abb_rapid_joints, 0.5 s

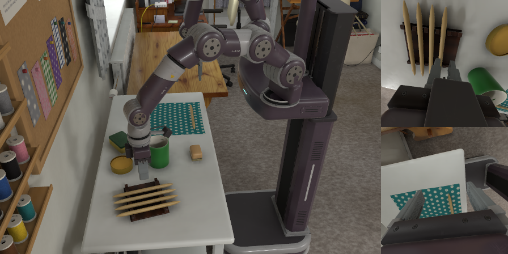R joints 14 17 29 119 0 15 -103, 341 -257 111, -1 0 -100, -100 1 1, 94. L joints 19 50 17 69 -1 43 -9, 526 351 83, -1 0 -100, 16 -99 -1, 20. Torso joints 728. Base. Camera 434 1219 833, -6 -83 -56, -100 7 -1
T_ROB_R: MoveAbsJ [13.7,17.2,28.9,119.0,-0.4,15.2,-102.9], vmax, fine, tool0;
T_ROB_R: g_MoveTo 94.0;
T_ROB_L: MoveAbsJ [19.1,50.3,17.2,69.4,-0.5,43.4,-9.3], vmax, fine, tool0;
T_ROB_L: g_MoveTo 19.5;
Set_torso [727.7];
Set_base [0.0,0.0,0.0];

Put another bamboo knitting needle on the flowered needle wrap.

T_ROB_R: MoveAbsJ [13.7,17.3,28.9,118.9,-0.6,15.3,-102.8], vmax, fine, tool0;
T_ROB_L: MoveAbsJ [20.2,55.2,16.9,65.5,-0.9,42.1,-6.3], vmax, fine, tool0;
Set_base [-0.2,0.1,0.0];
